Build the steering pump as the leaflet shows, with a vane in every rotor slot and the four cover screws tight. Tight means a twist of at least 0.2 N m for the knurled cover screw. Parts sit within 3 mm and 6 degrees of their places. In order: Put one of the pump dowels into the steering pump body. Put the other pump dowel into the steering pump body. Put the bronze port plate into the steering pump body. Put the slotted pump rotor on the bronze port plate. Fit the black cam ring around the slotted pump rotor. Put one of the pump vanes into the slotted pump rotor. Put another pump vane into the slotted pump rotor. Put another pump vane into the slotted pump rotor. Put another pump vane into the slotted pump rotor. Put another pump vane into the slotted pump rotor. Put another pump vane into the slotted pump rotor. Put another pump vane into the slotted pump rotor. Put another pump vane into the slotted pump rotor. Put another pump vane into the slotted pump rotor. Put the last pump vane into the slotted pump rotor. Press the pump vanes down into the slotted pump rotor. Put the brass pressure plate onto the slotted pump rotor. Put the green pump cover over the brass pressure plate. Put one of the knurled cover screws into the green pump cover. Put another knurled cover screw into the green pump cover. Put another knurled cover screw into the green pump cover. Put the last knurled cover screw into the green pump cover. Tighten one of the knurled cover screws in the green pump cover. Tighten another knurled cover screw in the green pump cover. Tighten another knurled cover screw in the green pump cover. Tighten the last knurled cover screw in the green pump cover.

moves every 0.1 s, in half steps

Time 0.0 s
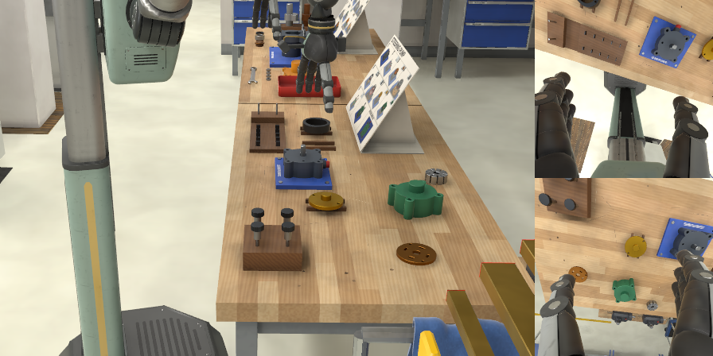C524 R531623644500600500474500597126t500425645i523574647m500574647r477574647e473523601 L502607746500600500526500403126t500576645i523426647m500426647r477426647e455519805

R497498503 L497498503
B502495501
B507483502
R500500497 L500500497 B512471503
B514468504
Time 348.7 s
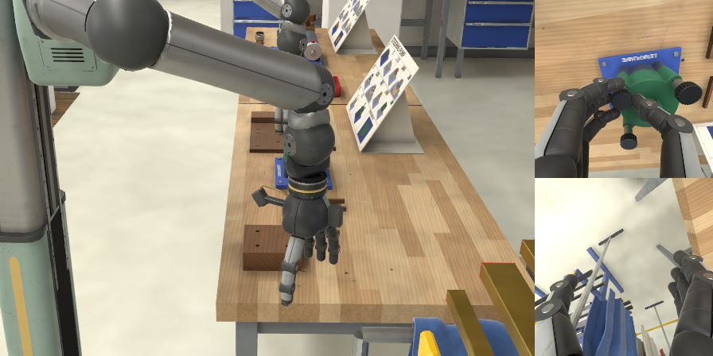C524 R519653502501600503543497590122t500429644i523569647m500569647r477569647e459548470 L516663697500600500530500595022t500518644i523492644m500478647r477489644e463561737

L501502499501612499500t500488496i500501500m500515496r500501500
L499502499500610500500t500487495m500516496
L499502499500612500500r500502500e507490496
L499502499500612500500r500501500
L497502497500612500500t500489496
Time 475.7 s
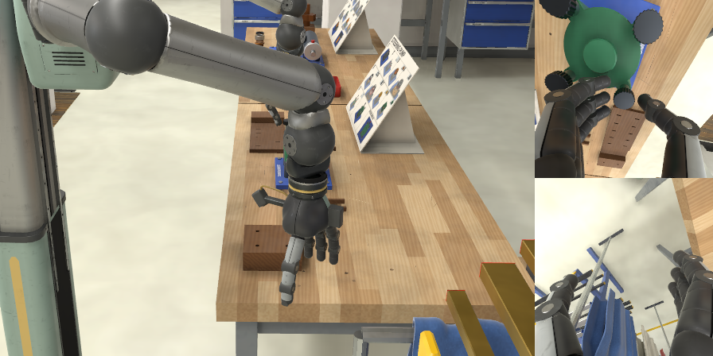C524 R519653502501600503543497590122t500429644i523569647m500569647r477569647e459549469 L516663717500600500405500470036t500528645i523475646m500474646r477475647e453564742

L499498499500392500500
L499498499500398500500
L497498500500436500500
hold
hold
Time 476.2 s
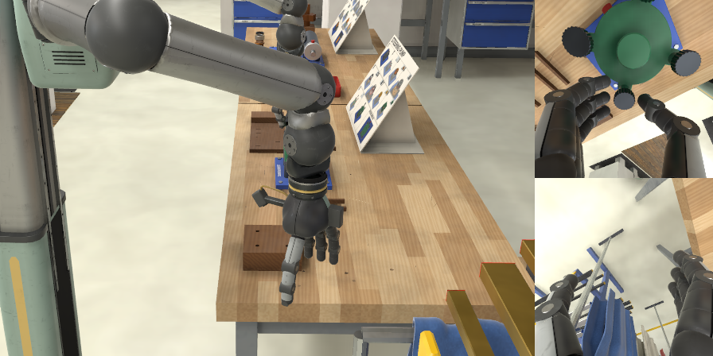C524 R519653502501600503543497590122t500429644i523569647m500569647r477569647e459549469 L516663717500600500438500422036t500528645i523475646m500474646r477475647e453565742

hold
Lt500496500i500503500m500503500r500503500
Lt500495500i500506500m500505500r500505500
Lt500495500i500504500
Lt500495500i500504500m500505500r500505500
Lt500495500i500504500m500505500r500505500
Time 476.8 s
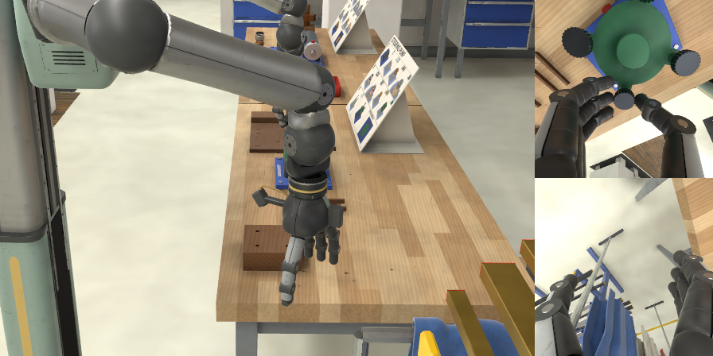C524 R519653502501600503543497590122t500429644i523569647m500569647r477569647e459549469 L516663717500600500438500422025t500523645i523480646m500480647r477480647e453565742

Lt500501500i500504500m500505500
Lt500494498i500502499m500503499r500502499
Lt500481492i500507497m500509496r500507497
L497500500t500470485i500512495m500515494r500513494
Lt500471485i500512496m500516494r500512495
Lt500473486m500519493r500509497
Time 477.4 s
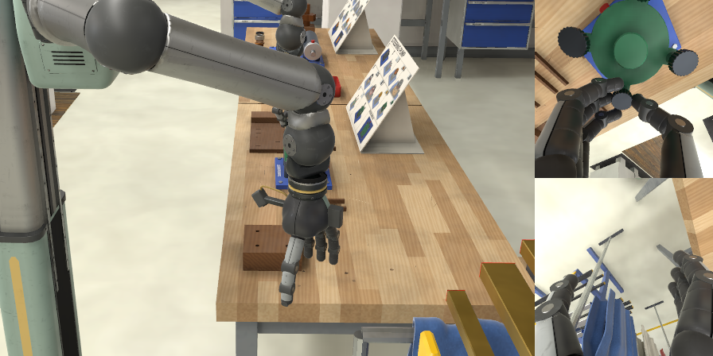C524 R519653502501600503543497590122t500429644i523569647m500569647r477569647e459549469 L515663716500600500437500422021t500517643i523492642m500478646r477493642e453565742

L501500504t500476488m500521493r500503499
L503502506500524500500t500479490i500500501m500521493r500500501
L501502507500568500500t500481492i500498501m500519494r500498502
L501500507499598499500t500483493i500497502m500518495r500497502e503490500
L503500506499608499500t500485494i500497501m500517495r500497501
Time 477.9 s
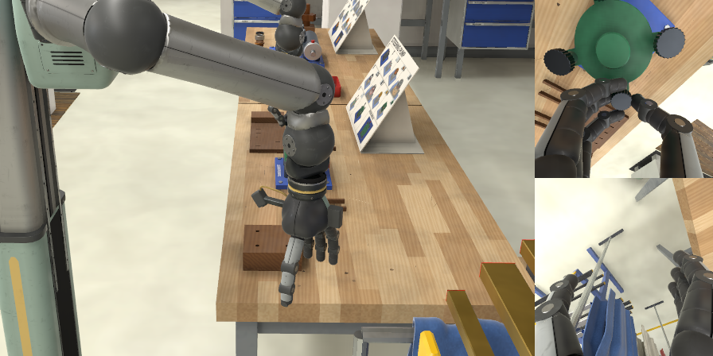C524 R519653502501600503543497590122t500429644i523569647m500569647r477569647e459549470 L515664716500600500410500456021t500517644i523494642m500478647r477495642e453564742

L503500506500610500500t500486494i500497501m500516495r500497501
L501502504500610500500t500487495i500497501m500515496r500497501
L503502503500612500500t500488495i500497501m500514496
L503500503500610500500r500498501e510492496
L503500503500610500500
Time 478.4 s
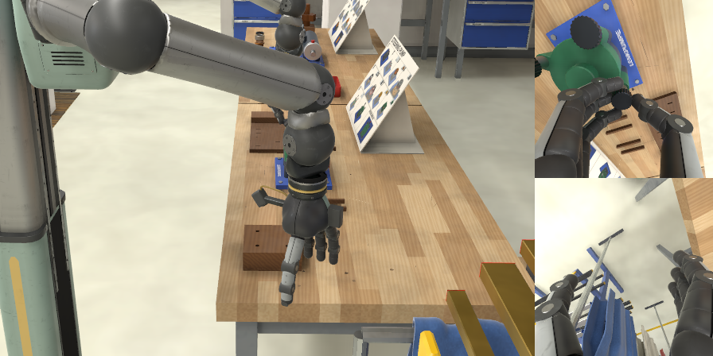C524 R519653502501600503543497590122t500429644i523569647m500569647r477569647e459549470 L515664717500600500411500546022t500518644i523490644m500478647r477492643e453562742

L501500501500612500500t500486495i500501500m500516496r500501500
L501500501500612500500
L503500500501610499500
L501500499501610499500e510490496
L500500497500612500500t500488496m500516495
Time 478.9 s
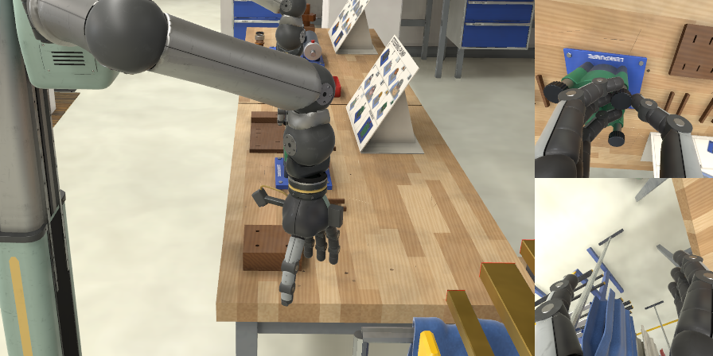C524 R519653502501600503543497590122t500429644i523569647m500569647r477569647e459549470 L516664717500600500495500600022t500517644i523491644m500478647r477492644e454561742

L500500497500610500500t500489496i500499500m500514496r500499500
L499500499500610500500t500490497i500498501m500513497r500498501
L499500499501610499500t500492497m500512497
L497500497501610499500i500498501m500514496r500498501e514490495
L496502498500610500500t500493498m500512497
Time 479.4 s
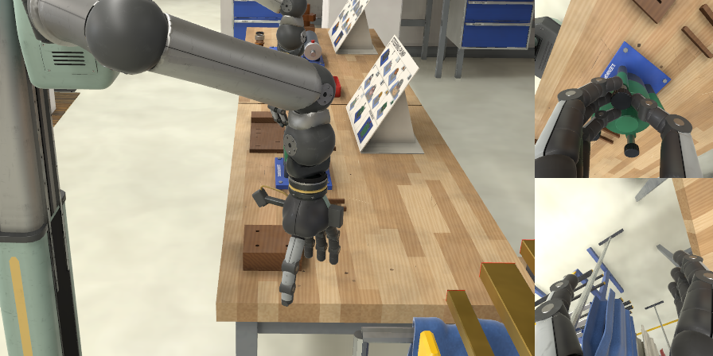C524 R519653502501600503543497590122t500429644i523569647m500569647r477569647e459549469 L517663717500600500589500545022t500518644i523489645m500478647r477490645e455559742

L497502500500610500500t500493498i500498501r500498501
L494500500501610499500t500494498m500513496
L494500500501610499500i500499500
L496502501500610500500i500499500m500511497r500499500e507490496
L496502501500610500500
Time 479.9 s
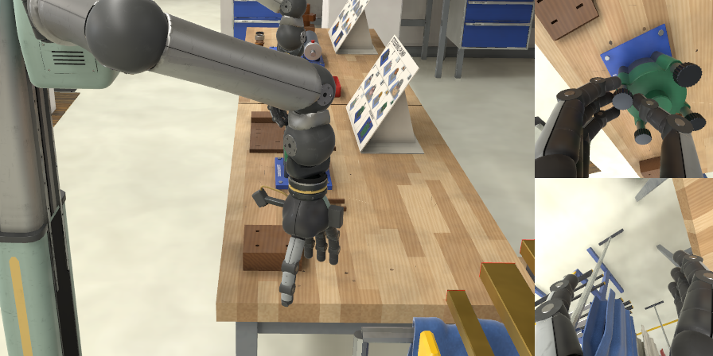C524 R519653502501600503543497590122t500429644i523569647m500569647r477569647e459549469 L516664716500600500589500454022t500519645i523488645m500479647r477489645e456557741

L496500501501610499500t500492498m500511497
L497500503501608499500t500491497
L497500503500608500500t500490497i500501500m500512497r500501500
L497500503500610500500e510486496
L497500503500584500500
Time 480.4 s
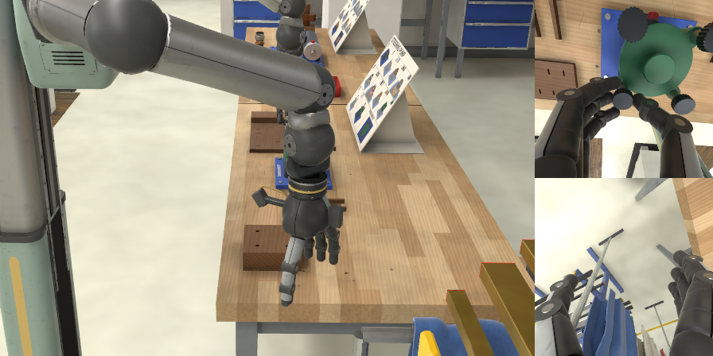C524 R519653502501600503543497590122t500429644i523569647m500569647r477569647e459548469 L516664716500600500505500400022t500519645i523487645m500480647r477489645e456555741

L498500504500540500500t500491497m500511497
Lt500492497i500499500m500509497r500499500
Lt500493498
hold
Lt500496499m500505499
L497500503500492500500t500499500i500501500m500500501r500501500
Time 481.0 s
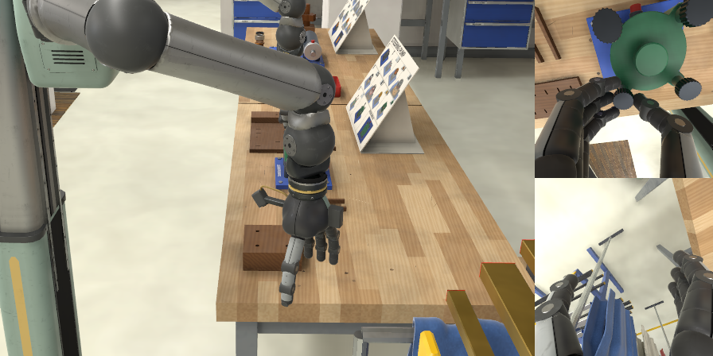C524 R519653502501600503543497590122t500429644i523569647m500569647r477569647e459548470 L516663717500600500476500403023t500520645i523487645m500480647r477488645e457554741

L499500501500466500500t500500499i500501500m500499500r500501500
L499500501500426500500t500501500i500499500m500499500r500499500
L499500501500400500500i500498500m500499499r500498500
L499500501500392500500t500501500m500499500
L500500500501392499500t500504499i500494500m500495499r500494500
